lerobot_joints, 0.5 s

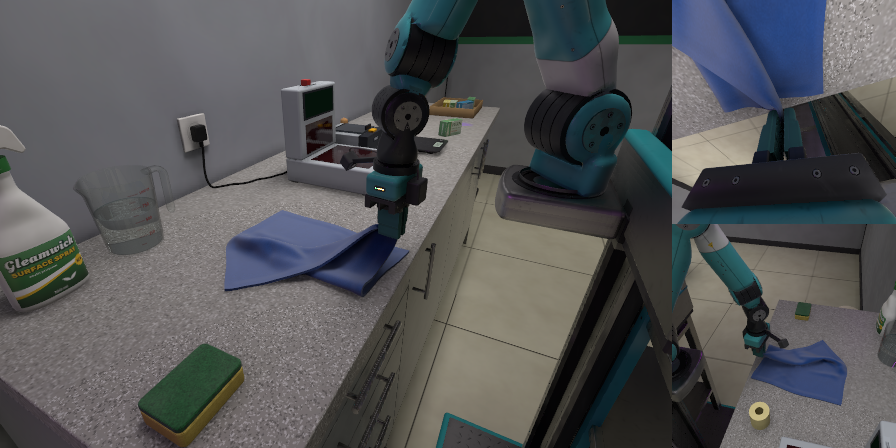R joints -36 21 142 0 17 44, 459 66 992, -1 -1 -100, -14 -99 1, 6. Torso joints 753. Camera 303 566 1275, 41 -78 -47, -89 -46 -1
{"j1.pos": -36.1, "j2.pos": 21.1, "j3.pos": 142.0, "j4.pos": 0.1, "j5.pos": 17.5, "j6.pos": 44.4, "grip.pos": 6, "t1.pos": 752.5}

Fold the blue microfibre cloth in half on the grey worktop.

{"j1.pos": -30.4, "j2.pos": 28.5, "j3.pos": 145.9, "j4.pos": 0.1, "j5.pos": 6.1, "j6.pos": 38.3, "grip.pos": 8, "t1.pos": 752.6}
